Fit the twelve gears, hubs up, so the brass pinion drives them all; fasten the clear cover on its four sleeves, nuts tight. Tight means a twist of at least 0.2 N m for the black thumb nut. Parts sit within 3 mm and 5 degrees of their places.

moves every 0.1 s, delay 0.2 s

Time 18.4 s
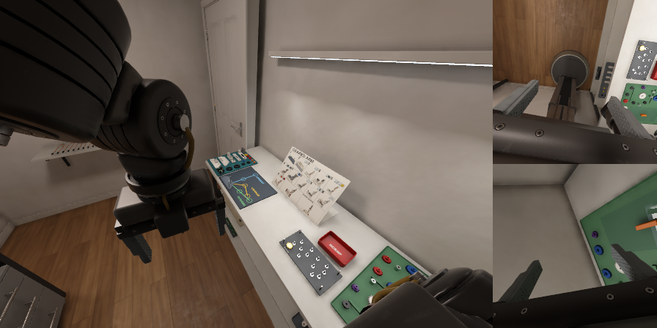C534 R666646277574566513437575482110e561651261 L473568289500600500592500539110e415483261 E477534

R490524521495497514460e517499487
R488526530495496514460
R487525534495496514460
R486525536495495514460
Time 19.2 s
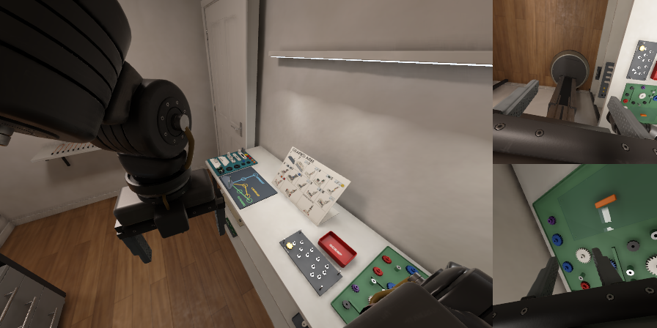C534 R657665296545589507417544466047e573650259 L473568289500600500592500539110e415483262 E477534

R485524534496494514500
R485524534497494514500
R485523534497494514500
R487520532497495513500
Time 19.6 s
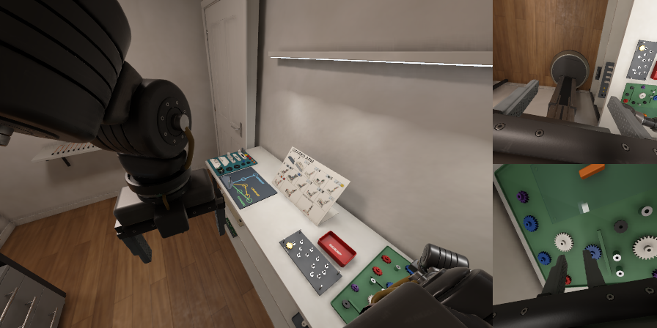C534 R652675310526596504413526458026e577649269 L473568289500600500592500539110e415483262 E477534

R487516531498495512500
R488512529498495510500
R490508525499495507500
R493505519500496504500
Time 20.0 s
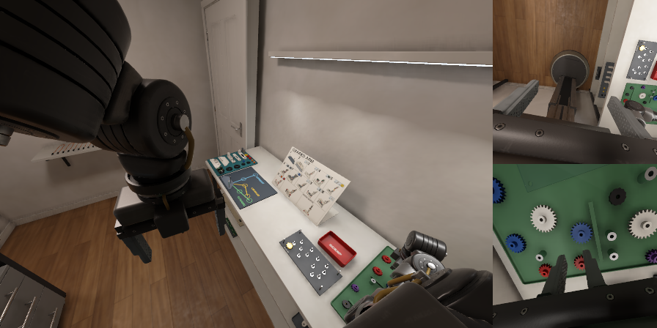C534 R646683323508600501413507450026e581646279 L473568289500600500592500539110e415483262 E477534

R495504512500498502500
R497503507500499501500
R499504503
R500504501
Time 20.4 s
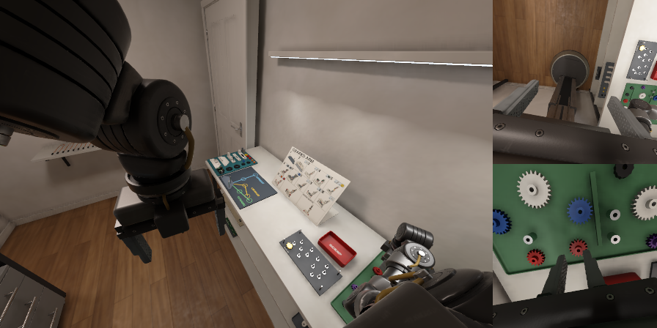C534 R643686331500600500416500446026e583643285 L473568289500600500592500539110e415483262 E477534

R500503500
hold
hold
hold
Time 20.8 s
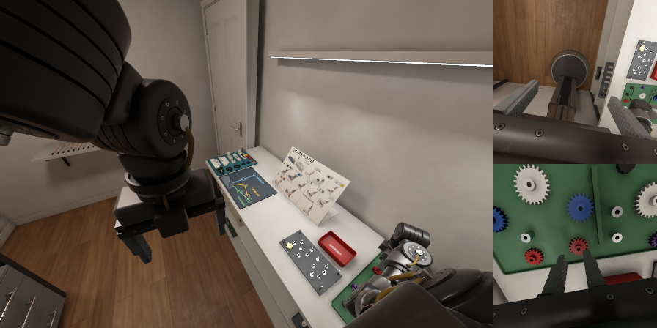C534 R642688333500600500416500445026e583643285 L473568289500600500592500539110e415483262 E477534

R500501499
R499504498
R497508497
R496512496
R497513497
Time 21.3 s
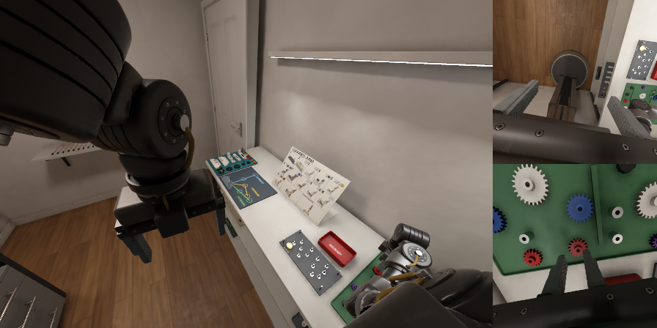C534 R642689332500600500416500445026e583644285 L473568289500600500592500539110e415483262 E477534

R498513498
R499510499
R500507500
R500503500
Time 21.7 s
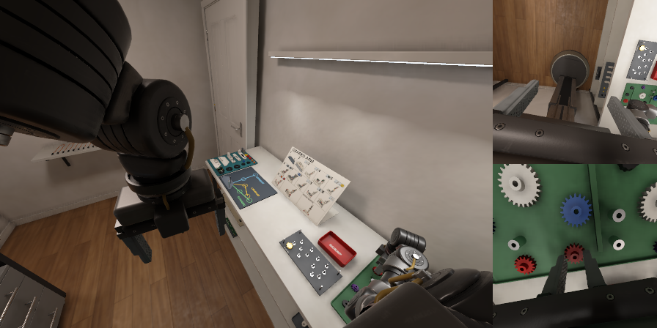C534 R641694331500600500416500445026e582644282 L473568289500600500592500539110e415483262 E477534

hold
hold
R500500500500500500474
hold
hold
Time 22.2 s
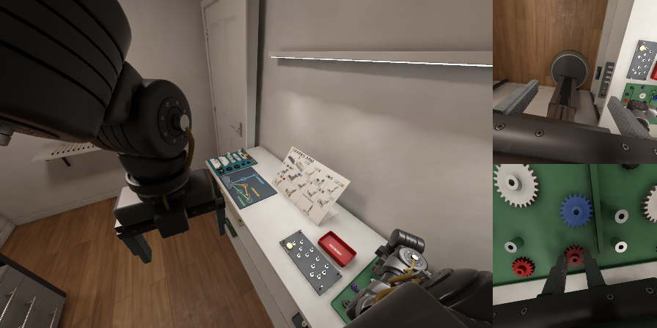C534 R641695331500600500416500445026e582645282 L473568289500600500592500539110e415483262 E477534

hold
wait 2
R499497500
R499494500
R499488500
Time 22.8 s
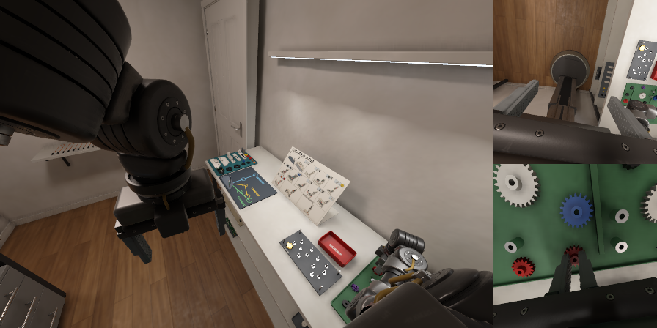C534 R641695331500600500416500445013e582645282 L473568289500600500592500539110e415483262 E477534

R500481499
R497477501e495498511
R491477503500499500500
R481482507500497500500
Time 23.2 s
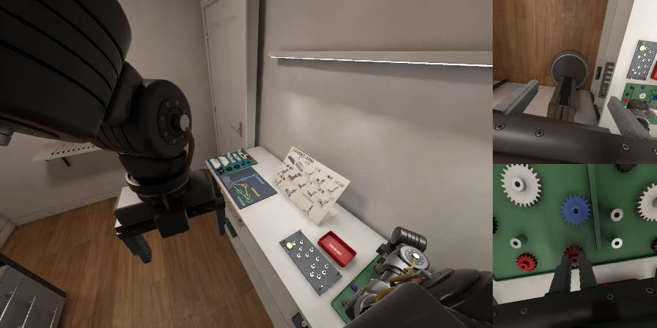C534 R641691331500600500416500445013e582644283 L473568289500600500592500539110e415483262 E477534

R472489510500495500500
R462495514499493500500
R453499517499491500500
R448500519500491501500
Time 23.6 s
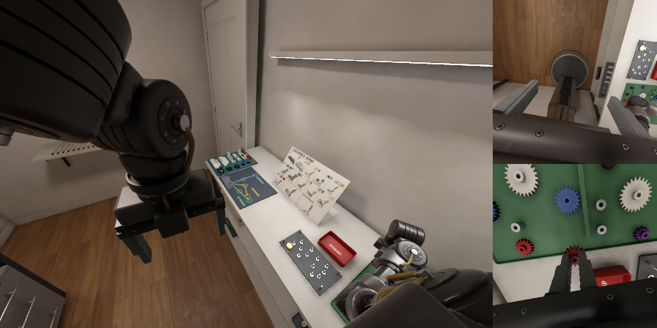C534 R634683334500600501418501442013e576645286 L473568289500600500592500539110e415483262 E477534

R444500520501490501500
R443500521500490501500e470502501
R443500521500490500500e472501501
R444500521500490500500
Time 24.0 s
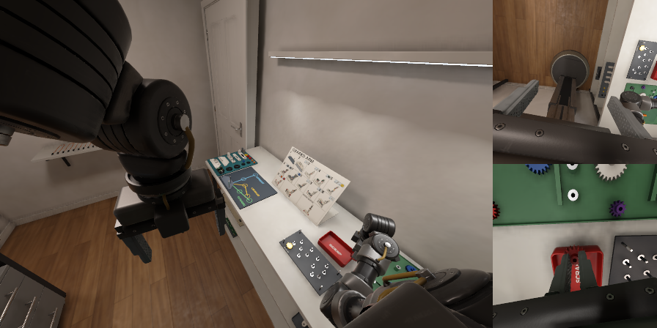C534 R614683341500600500426500432013e565647286 L473568289500600500592500539110e415483262 E477534

R443500520500490501500
R443500520500490501500
R444500521500491501500
R447500520500491500500
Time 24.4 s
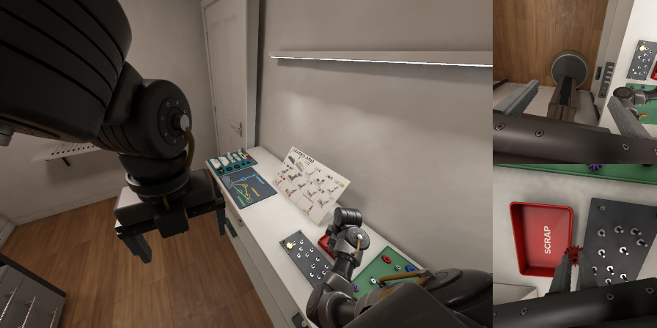C534 R594683348501600500435500424013e555647285 L473568289500600500592500539110e415483262 E477534

R449500519501491501500
R456502516501492501500
R465506512500494501500
R476509508500496500500
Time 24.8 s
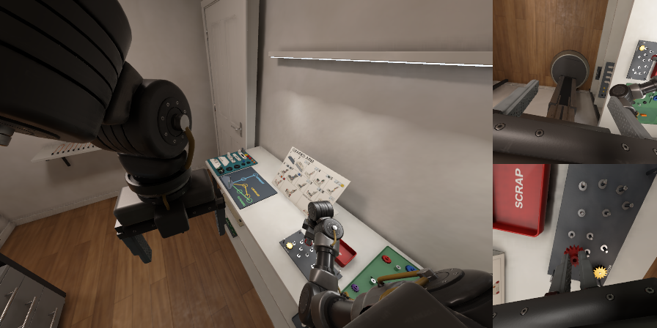C534 R569683358501600500448500415013e550647287 L473568289500600500592500539110e415483262 E477534

R486509505
R494506503
R498503501500499501500
hold
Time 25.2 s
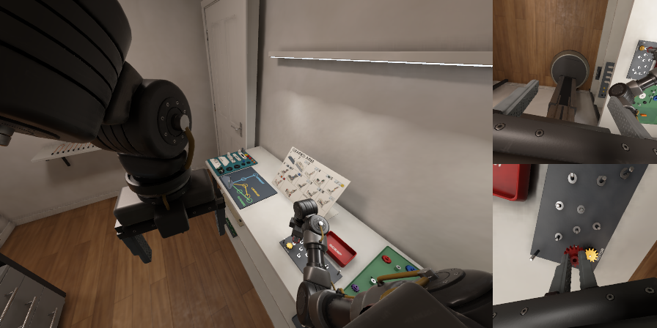C534 R558686361501600500453500412013e549646288 L473568289500600500592500539110e415483262 E477534

hold
hold
R500501500
R500502500
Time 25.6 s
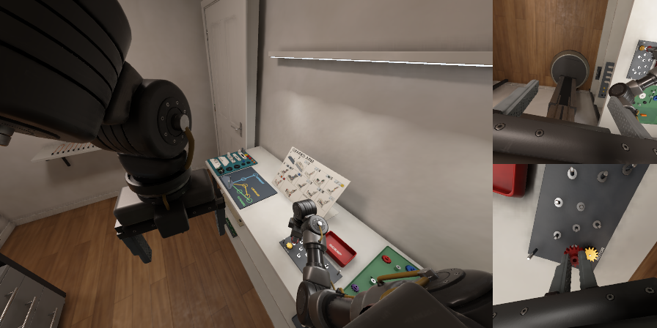C534 R557687362500600500454500411013e548646288 L473568289500600500592500539110e415483262 E477534

R500503500
R500503500
R500503500
R500504500
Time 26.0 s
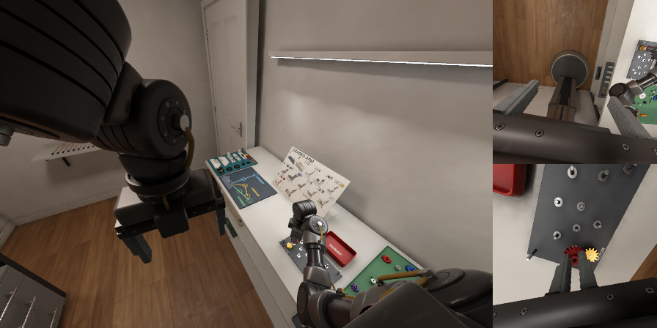C534 R557688362500600500454500411013e549646288 L473568289500600500592500539110e415483262 E477534

R500506500
R500508500
R500509500
R500510500
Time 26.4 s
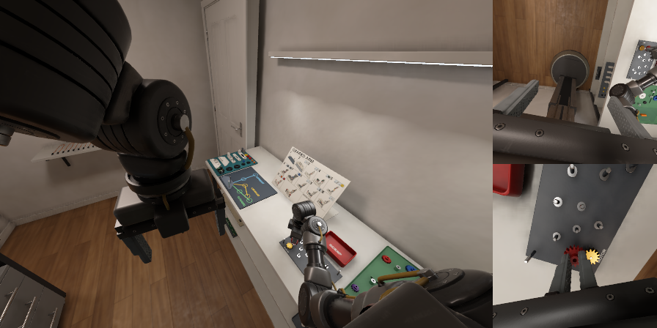C534 R557689362500600500454500411013e550646288 L473568289500600500592500539110e415483262 E477534

R500507500
R499504500
hold
R500501500
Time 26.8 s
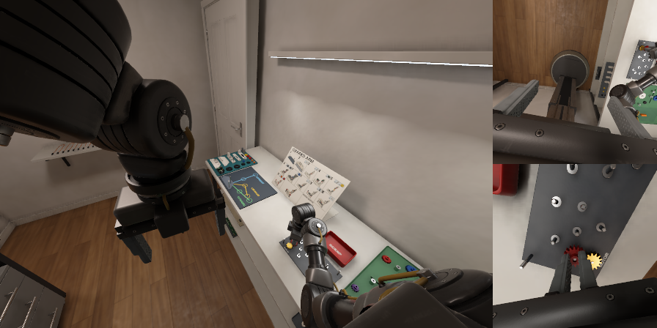C534 R557693362500600500454500411013e551647287 L473568289500600500592500539110e415483262 E477534

hold
hold
hold
R499499500500500500510
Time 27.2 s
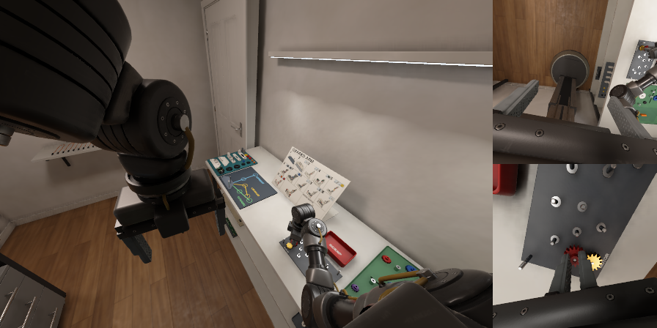C534 R557694362500600500454500411013e552647287 L473568289500600500592500539110e415483262 E477534

R500499500500500500507
hold
hold
R499498500
R500495500
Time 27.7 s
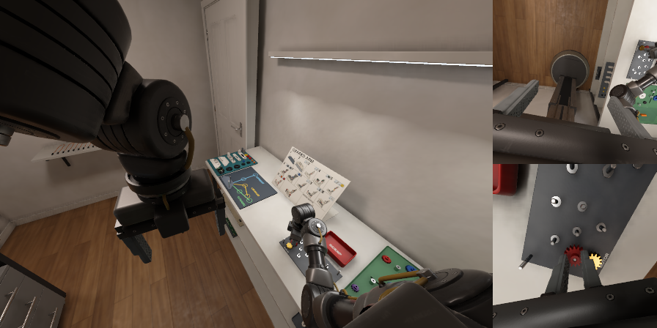C534 R557693362500600500454500411020e552647287 L473568289500600500592500539110e415483262 E477534

R502489498
R505484495e490499500
R510483490e489500497
R517487483e491501492
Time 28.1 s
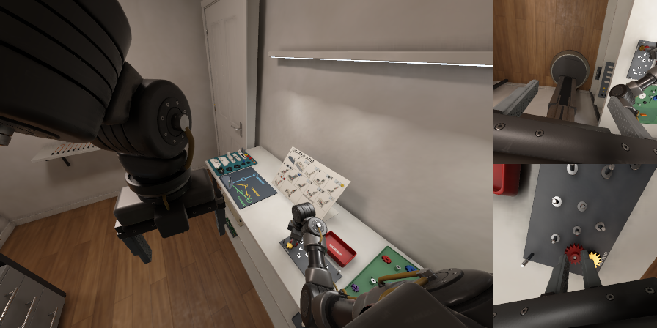C534 R558691362500600500454500411020e551647287 L473568289500600500592500539110e415483262 E477534

R525493476500501499506e495504486
R534497469
R539500464
R542500461
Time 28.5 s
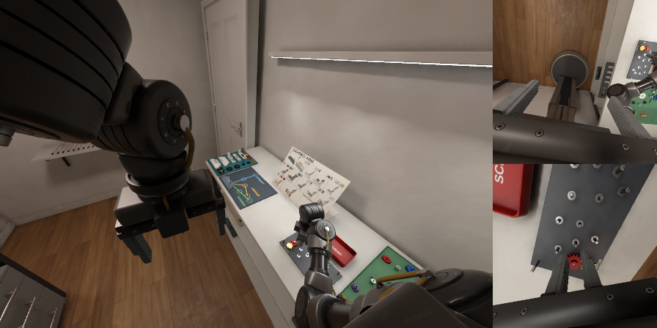C534 R564686355500600500454500411020e547647284 L473568289500600500592500539110e415483262 E477534

R543500460
R544500459e497502488
R544500459
R544500460500501500500
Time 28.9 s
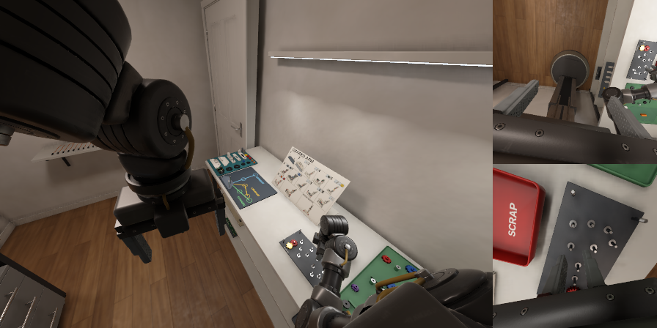C534 R581686340500600501453500412026e546649276 L473568289500600500592500539110e415483262 E477534

R545500460
R545500460
R543500461
R540500463e513500501
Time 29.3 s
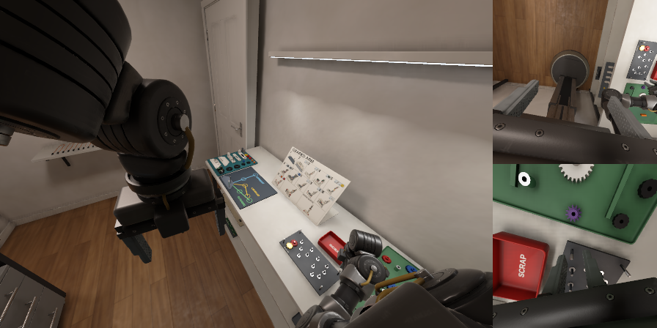C534 R599686323499600501452500412026e546650273 L473568289500600500592500539110e415483262 E477534

R535502469e514500502
R527507476e513501499
R520509483
R512509490
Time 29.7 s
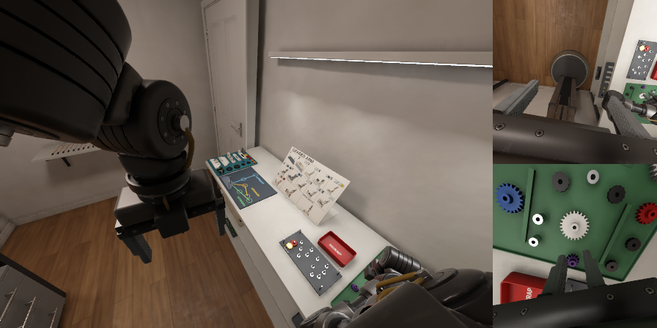C534 R615686308499600501452500412026e550650273 L473568289500600500592500539110e415483263 E477534

R506507495
hold
hold
hold
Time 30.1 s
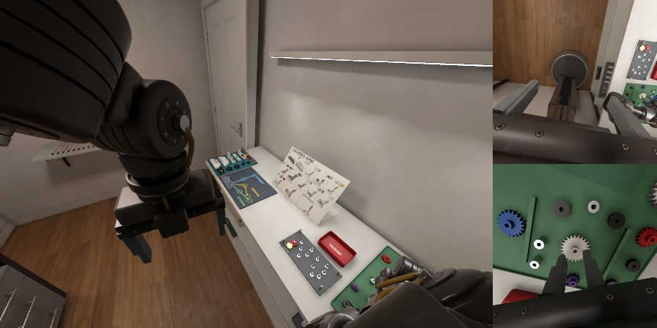C534 R621690303500600501452500412026e553650272 L473568289500600500592500539110e415483262 E477534

hold
R501502500500501500500
R501505499
R501509499
R500512499
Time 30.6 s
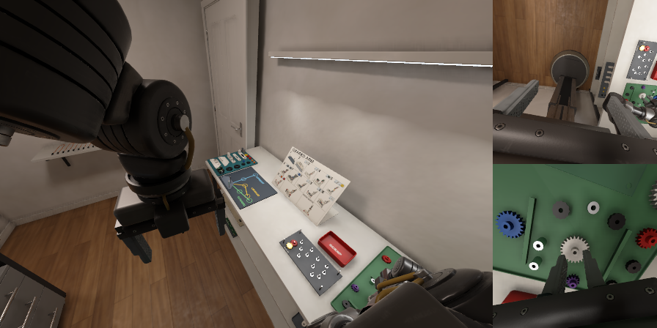C534 R621690303500600500452500412026e553650271 L473568289500600500592500539110e415483262 E477534

R500511499
R500507500
R500503500
hold
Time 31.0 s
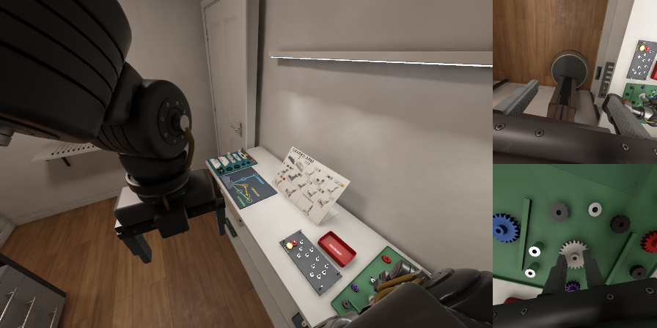C534 R621694303500600500452500412026e554651269 L473568289500600500592500539110e415483262 E477534

hold
R500500500500500500474
hold
hold
hold
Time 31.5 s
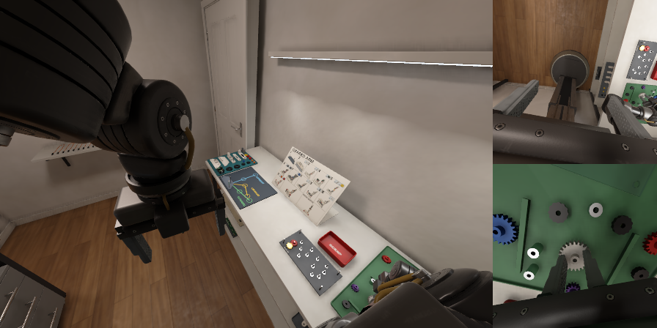C534 R621695303500600500452500412025e554651269 L473568289500600500592500539110e415483262 E477534

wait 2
R499498500
R499494500
R500488500
R500481500
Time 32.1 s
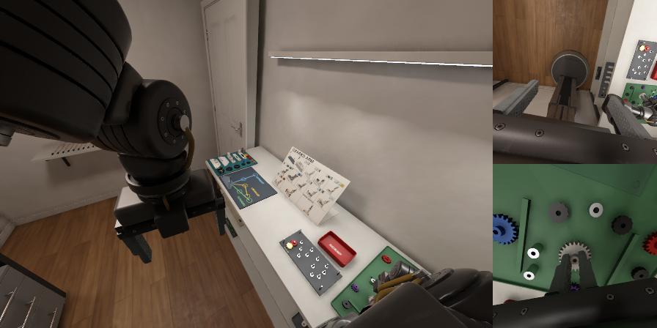C534 R621695303500600500452500412013e554651269 L473568289500600500592500539110e415483262 E477534

R499477501
R497477502
R494482507e497498511
R488489514e495498508
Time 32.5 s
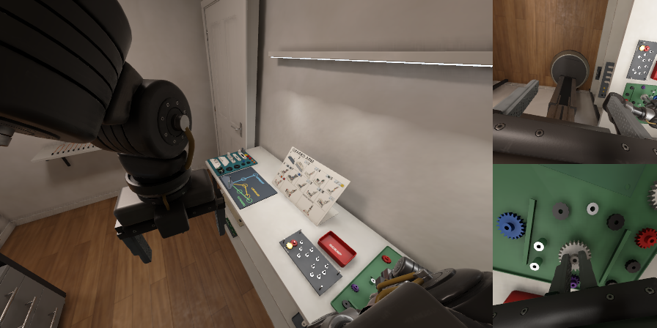C534 R621688303500600501452501413013e553650272 L473568289500600500592500539110e415483262 E477534

R480495523e492499504
R473499530e490499501
R467500536e489499502
R463500541e490499504
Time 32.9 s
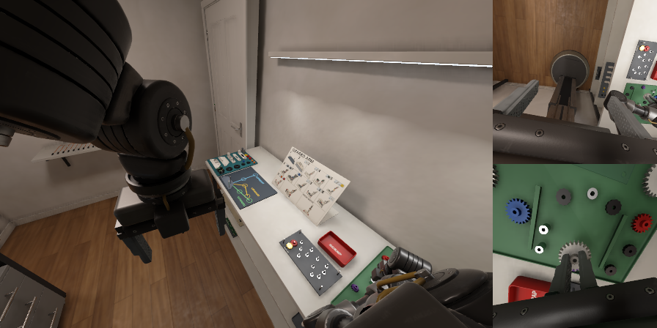C534 R616683309500600500451500413013e551650275 L473568289500600500592500539110e415483262 E477534

R460500544e493498506
R460500545e495498508
R460500546e498497511
R461500545e500497514
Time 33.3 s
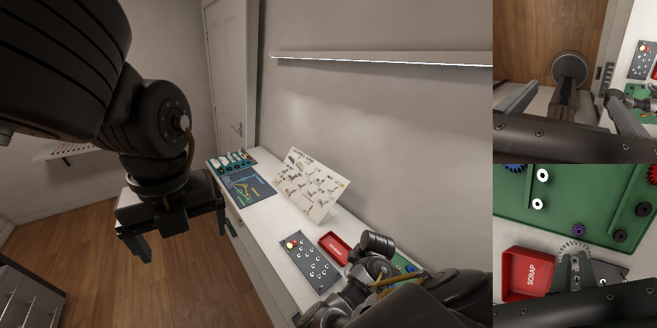C534 R602683325500600500452500413013e548649276 L473568289500600500592500539110e415483262 E477534

R460499546501501500500e502496516
R460499546e503495519
R462500543
R465500539
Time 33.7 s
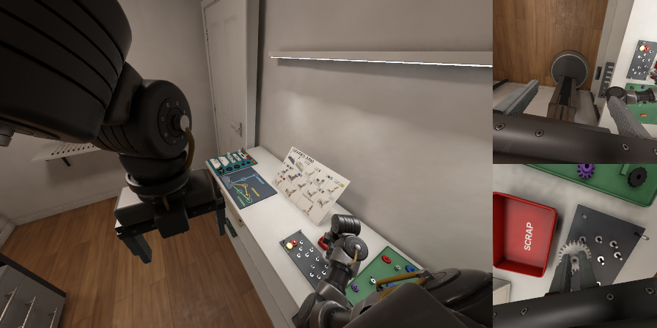C534 R586683343501600500451500413013e548648281 L473568289500600500592500539110e415483262 E477534

R471503532
R478507525
R486510517500500501500
R493509510
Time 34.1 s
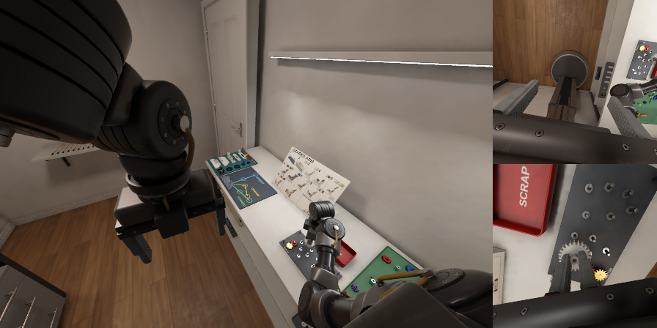C534 R572684358501600500451500413013e551646288 L473568289500600500592500539110e415483262 E477534

R497507504
R499503501
hold
hold
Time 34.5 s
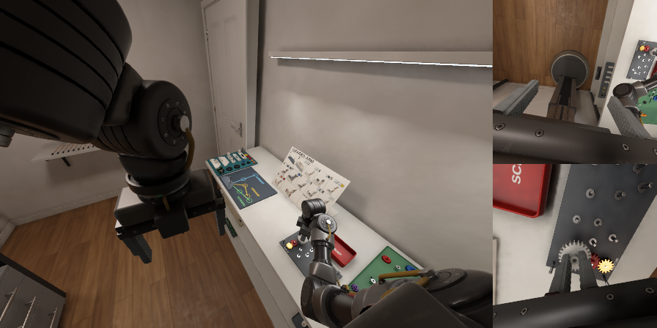C534 R567687363500600500451500413013e552645290 L473568289500600500592500539110e415483262 E477534

hold
R500502500500501500500
R501503500500502500500
R501503500
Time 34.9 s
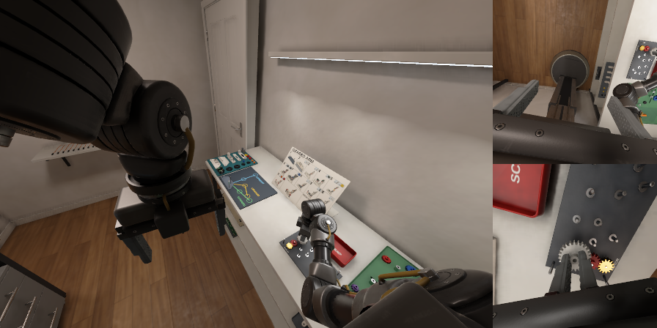C534 R567688363500600500451500413013e553645290 L473568289500600500592500539110e415483262 E477534

R500503500
R500506500
R500508500
R500509500
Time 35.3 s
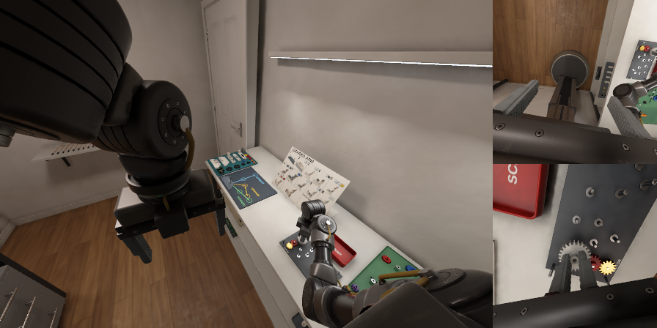C534 R567689363500600500449500414013e553646290 L473568289500600500592500539110e415483262 E477534

R500509500
R500507500
R500504500
hold
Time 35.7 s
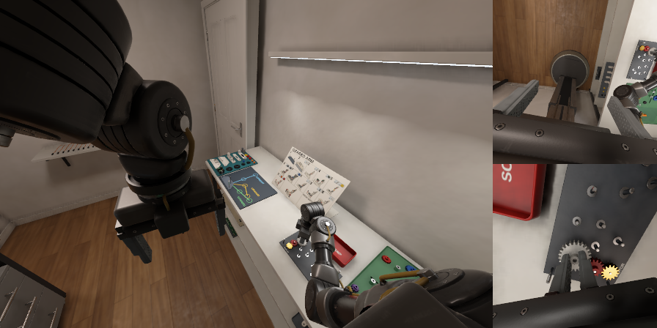C534 R568693363500600500449500414013e555646289 L473568289500600500592500539110e415483262 E477534

hold
R500500500
hold
hold
R500500500500500500510
R500500500500500500507
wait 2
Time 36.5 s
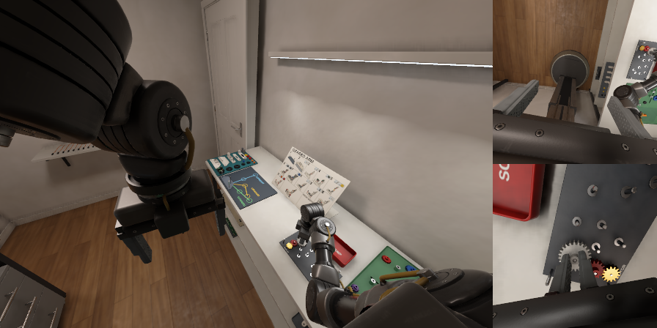C534 R568694363500600500449500414013e555646289 L473568289500600500592500539110e415483262 E477534

R500498500
R500494500
R501489498
R504484494
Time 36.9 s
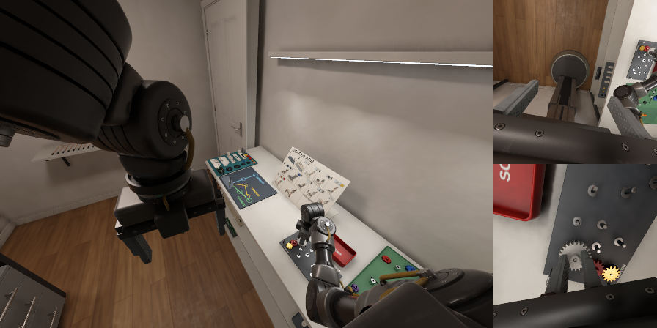C534 R568693363500600500449500414020e555646289 L473568289500600500592500539110e415483262 E477534

R509483488
R515487482e490502493
R522493473500500500506e491504487
R529497466e493506482
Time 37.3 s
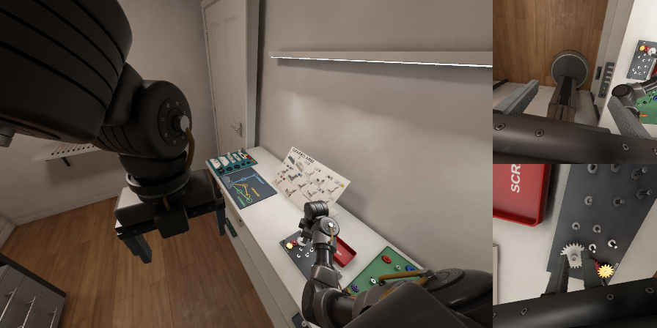C534 R570687360500600500449500414020e553646288 L473568289500600500592500539110e415483262 E477534

R535499459e494506479
R538500456e495505480
R538500454e495504481
R539500454e497503484
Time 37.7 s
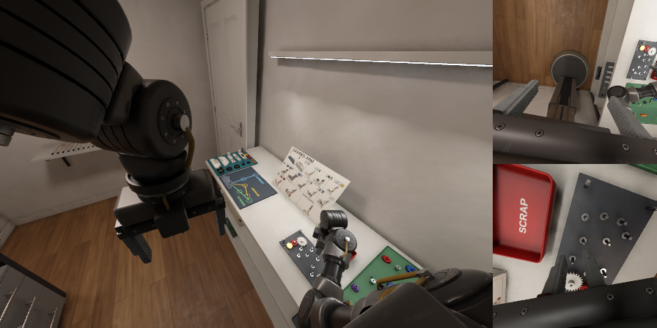C534 R582686346499600501449500414026e549648282 L473568289500600500592500539110e415483262 E477534

R538500456500501499500e498502488
R536501459
R531503464
R526507470
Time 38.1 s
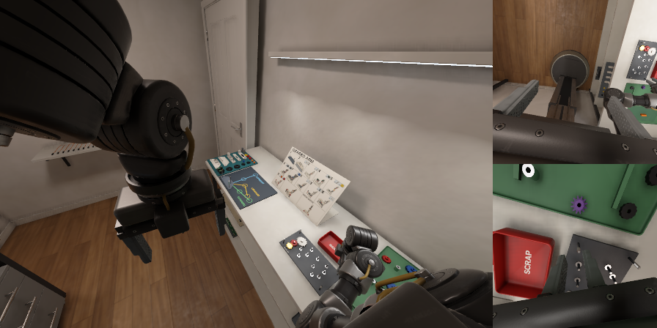C534 R598686328500600501449501414026e547649276 L473568289500600500592500539110e415483262 E477534

R519509479
R512509487499500500500
R506506493
hold
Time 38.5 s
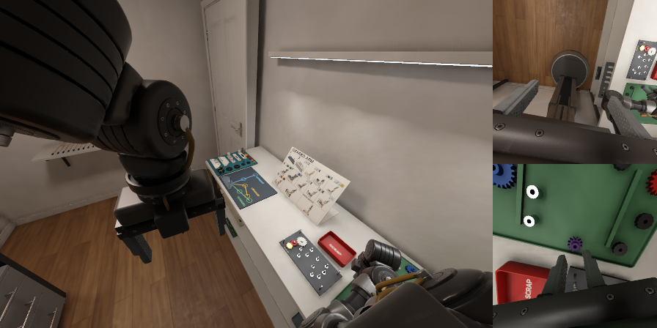C534 R607689317500600501449501414026e548650272 L473568289500600500592500539110e415483263 E477534

R500501499
hold
hold
R500503500
R500506500
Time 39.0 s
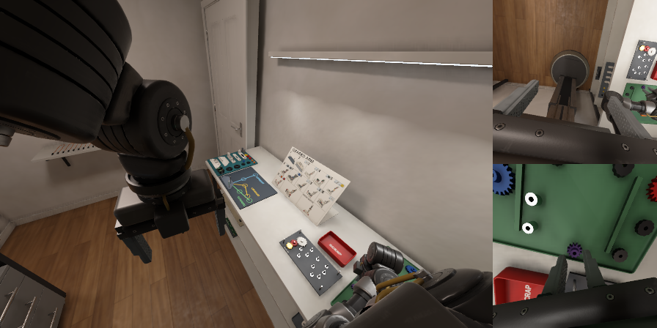C534 R608690316500600500449500414026e549650271 L473568289500600500592500539110e415483262 E477534

R500510500
R500511500
R500511500
R500508500
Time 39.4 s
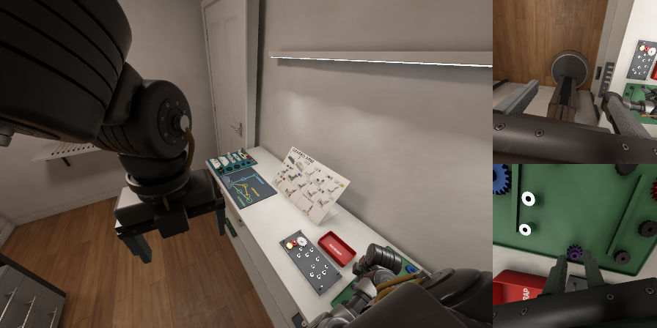C534 R608692316500600500448500414026e549650270 L473568289500600500592500539110e415483262 E477534

hold
hold
hold
R500500500500500500474
